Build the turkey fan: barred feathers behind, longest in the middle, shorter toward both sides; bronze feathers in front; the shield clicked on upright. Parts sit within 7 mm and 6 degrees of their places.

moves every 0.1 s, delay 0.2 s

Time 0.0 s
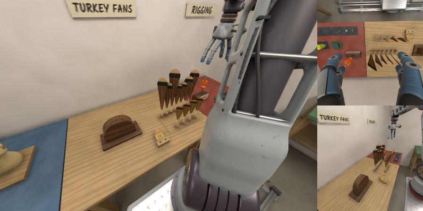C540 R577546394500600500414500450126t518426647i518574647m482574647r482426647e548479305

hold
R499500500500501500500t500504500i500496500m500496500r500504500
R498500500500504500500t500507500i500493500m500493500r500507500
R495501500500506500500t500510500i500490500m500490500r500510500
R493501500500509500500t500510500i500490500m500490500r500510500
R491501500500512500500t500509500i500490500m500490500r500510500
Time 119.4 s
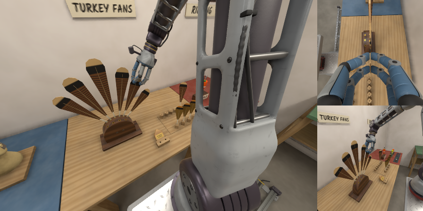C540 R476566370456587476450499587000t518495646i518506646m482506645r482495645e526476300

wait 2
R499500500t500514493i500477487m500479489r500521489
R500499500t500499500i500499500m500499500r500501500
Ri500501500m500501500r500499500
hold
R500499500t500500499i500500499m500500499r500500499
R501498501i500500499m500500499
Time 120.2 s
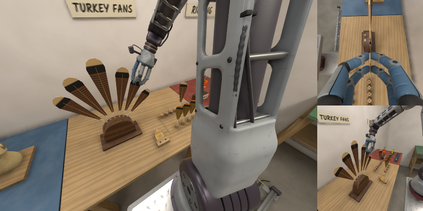C540 R476566370456587476450500587000t518493646i518508647m482507646r482493646e526476300

R503495502t500496500i500504500m500504500r500496500
R505492502t500490500i500509500m500510500r500491500
R506489503t500488500i500512500m500513500r500487500
R506488503i500509501m500509501r500491501
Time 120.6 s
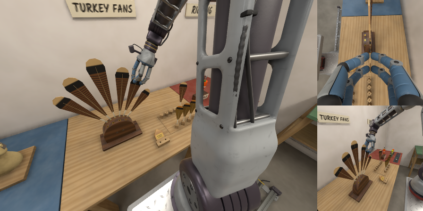C540 R476565370456587476451500587002t518491646i518509646m482509646r482491646e526476300

R503492502t500496501m500504501
R501497501
hold
hold
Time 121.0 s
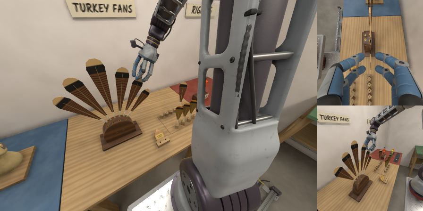C540 R478560371456587476451499587024t518480646i518520647m482520646r482480646e527476299

R503495501
R506489503
R512485506500501500500
R517485509500503499500
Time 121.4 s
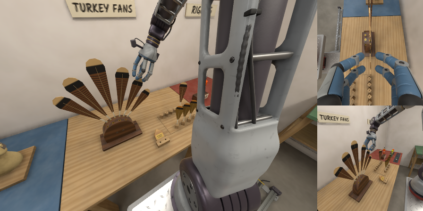C540 R479560372456587476450500587025t518480647i518520647m482520647r482480647e527476299

R526493513500507497500
R533504517501510495500
R537510518501511494500
R536511518501511494500
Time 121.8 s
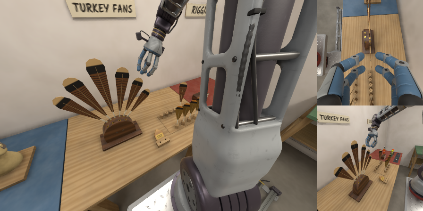C540 R486554376457587478455500589025t518480647i518520647m482520647r482480647e529476299

R537512518501511494500
R537512518501511494500
R537512518501511494500
R536511518501511494500
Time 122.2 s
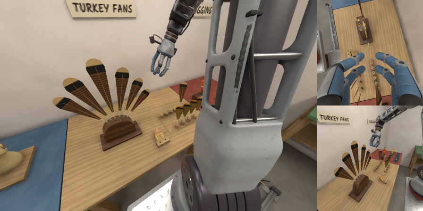C540 R502559384461591486470502596025t518480647i518520647m482520647r482480647e533477301

R537512517501511493500
R537514517502511493500
R537514517502512494500
R537513517501512494500
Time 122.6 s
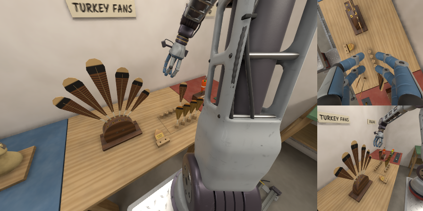C540 R519564391467594493487503599025t518480647i518520647m482520647r482480647e536478305

R537512518501511494500
R537513519501511494500
R534517518501511494500
R528522515501509494500t500502500i500497500m500498500r500502500
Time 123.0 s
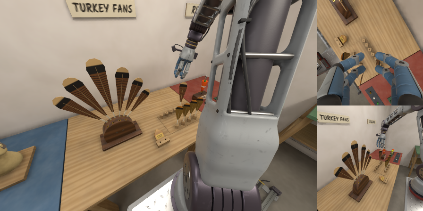C540 R535570399475597499504502600025t518480647i518520647m482520647r482480647e540480310

R516525509501506496500t500503499i500495499m500497499r500504499
R504526504t500509497i500487495m500488496r500512496
R498523500t500501500i500498499m500499500r500501500
R498518499t500505499i500492498m500493498r500507498
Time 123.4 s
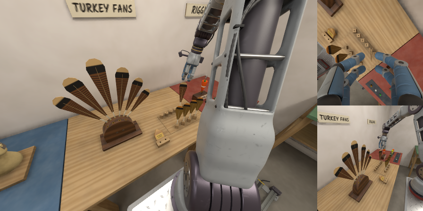C540 R547579406482598503517500598021t518481647i518518647m482519646r482481647e543483316

R498514500t500497501i500505502m500504502r500496502
R498513501t500498501
R498511501
R498509501
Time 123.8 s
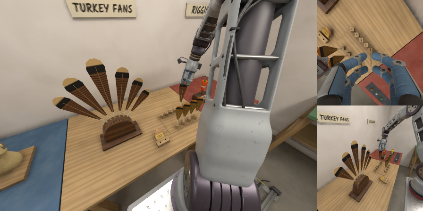C540 R546587406482598503518500598009t518486646i518511645m482513645r482488645e543485319

R498508501
R498506500
hold
R500501500
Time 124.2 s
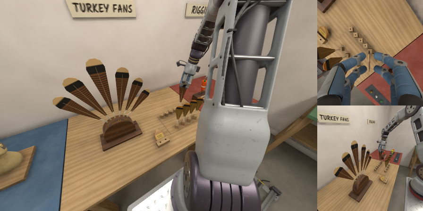C540 R545592406482598503518500598017t518483647i518516646m482516646r482484647e543486321

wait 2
Rt500502500i500499500m500499500r500502500
Rt500505500i500496500m500495500r500505500
Rt500505500
Rt500505500i500496500m500495500r500505500
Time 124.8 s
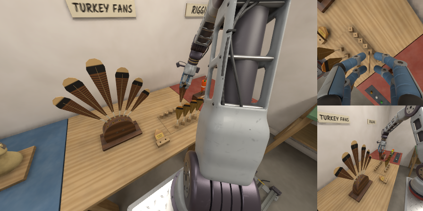C540 R545592406482598503518500598016t518484647i518516646m482516646r482484647e543486321

Rt500505500i500496500m500495500r500505500
Rt500505500i500496500m500495500r500505500
Rt500505500i500496500m500495500r500505500
Rt500505500i500496500m500495500r500505500
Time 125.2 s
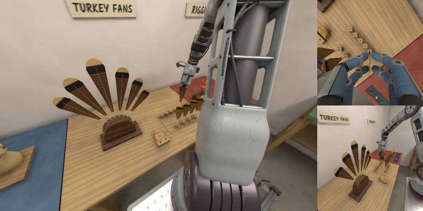C540 R545592406482598503518500598005t518491647i518511646m482510647r482490647e543486321

Rt500501500i500496500m500499500r500501500
Rt500506497i500492497m500491496r500509496
Rt500517490i500476486m500474485r500525485
Rt500527482i500464474m500462473r500538472
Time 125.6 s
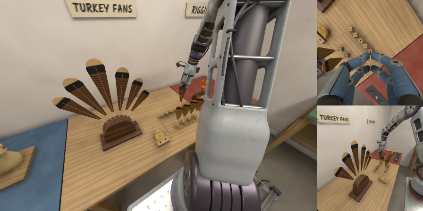C540 R545592406482598503518500598000t518493647i518509647m482508647r482493647e543486321

Rt500529480i500461471m500460469r500540469
Rt500528481i500462472m500461470
R500498500r500539470
R500496501t500527482
R500493501
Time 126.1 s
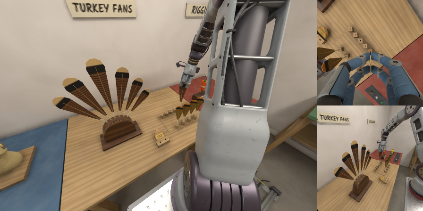C540 R545592406482598503518500598000t518496646i518507645m482506646r482495646e543486321

R500490500
R500483500
R500476500
R499469499500498500500
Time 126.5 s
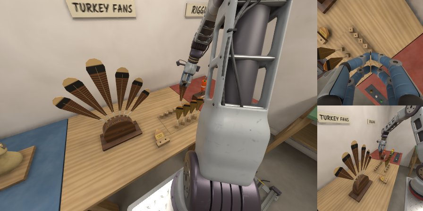C540 R545590406482598503518500598000t518496646i518507645m482506646r482495646e543486320

R496466495500496501500
R488468488499492502500
R481473481499488503500
R478479478499485504500
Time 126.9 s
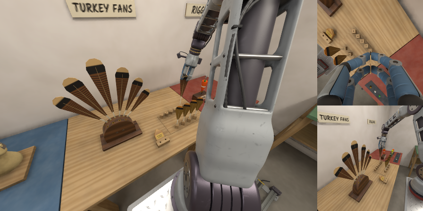C540 R544577405482598503515500599000t518496646i518507645m482506646r482495646e542483316

R477482477499485504500
R478484477498485504500
R479484477498484504500
R478484477499484504500
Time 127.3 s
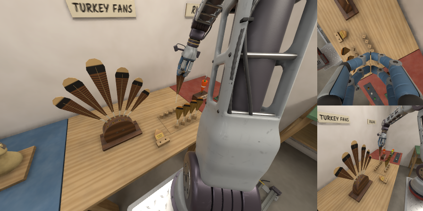C540 R535567396477597498495501600000t518496646i518507645m482506646r482495646e539479308

R476484476499485503500
R474485475499487501500
R473486475500489500500
R473487474501491499500
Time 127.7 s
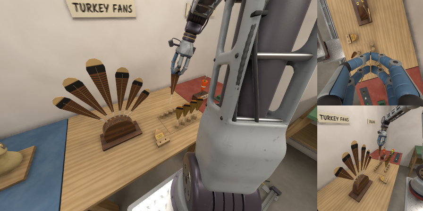C540 R525560386474596491472502596000t518496646i518507645m482506646r482495646e537476300

R472489474502493498500
R471490473502494497500
R471491472502495496500
R471493473503496495500
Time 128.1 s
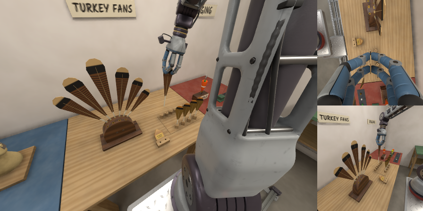C540 R514555375477597489459501591000t518496646i518507645m482506646r482495646e533473290

R471495474503497495500
R471496475503497495500
R470496476503497495500
R469496476503498495500
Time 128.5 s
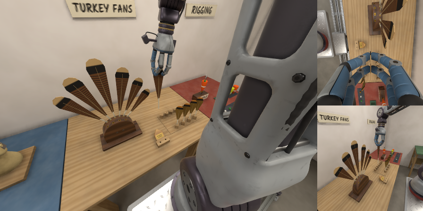C540 R501552363485598492453500588000t518496646i518507645m482506646r482495646e532471278

R468497477503499495500
R468499477503499494500
R468501477503499494500
R467502478504499494500
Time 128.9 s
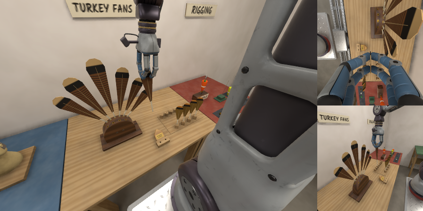C540 R488551353493600496451500587000t518496646i518507645m482506646r482495646e532471271

R465503478504500494500
R463504478503500494500
R462503479503500495500
R463502479504500495500
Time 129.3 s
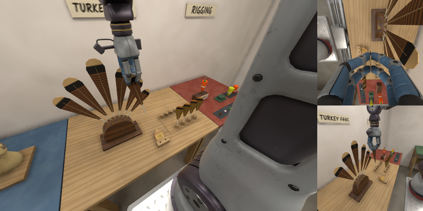C540 R474551344503600502450500586000t518496646i518507645m482506646r482495646e531471270

R464503479504500494500
R464503479503500494500
R464503479503500494500
R465504480503500494500
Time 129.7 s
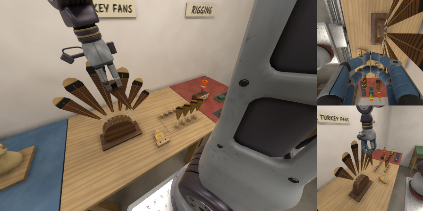C540 R459552335512599508450499586000t518496646i518507645m482506646r482495646e525471274

R466506482503500494500
R467507483504500494500
R466508483504500494500
R465510484504500494500
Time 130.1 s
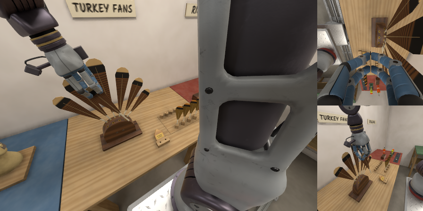C540 R444554326522597513450500586000t518496646i518507645m482506646r482495646e513473277

R464513485503500494500
R464514485503500494500
R465514485504500494500
R466515486504500494500
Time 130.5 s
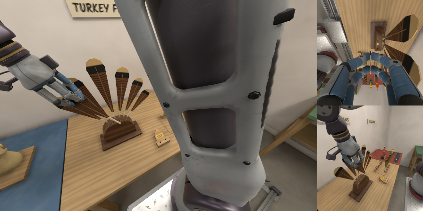C540 R429558320531593519450499586000t518496646i518507645m482506646r482495646e497478279

R466517488504500494500
R465519489503500494500
R465519489504500494500i500462471r500538471
R465519492504500494500
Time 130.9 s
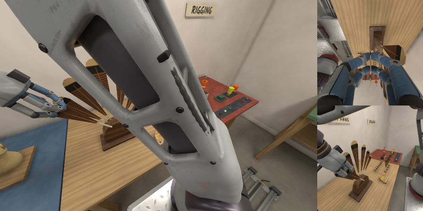C540 R414565314539589524450499586000t518496645i518507645m482506646r482495646e480487279

R466517496503500495500
R469514510502500496500
R475511521502500497500
R483508526501500499500
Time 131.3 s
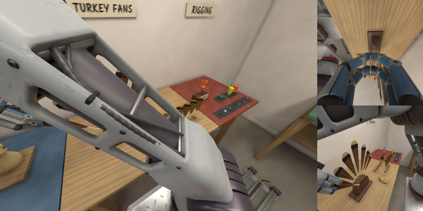C540 R400572311547584528450499586000t518496646i518507645m482506646r482495646e462500278

R490505523
R499505517
R504508509
R505504503
